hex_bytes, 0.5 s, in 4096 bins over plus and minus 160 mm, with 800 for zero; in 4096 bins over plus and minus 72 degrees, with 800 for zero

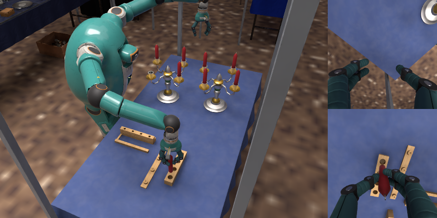R 15 987 772, 0 100 0, -99 0 13, 9, tips 0 -14 145, 12 9 145, -12 15 147. L 231 835 1706, 0 100 0, -97 0 -26, 60, tips 0 39 145, 12 -38 147, -12 -38 147. Base. Camera 1883, -1 66 75, 100 2 0

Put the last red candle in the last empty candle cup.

32F85457B7CD7E574FFFF80083A7DA8007E87F38007CC7DE800800800800800800859800800800800800800800800800800800800
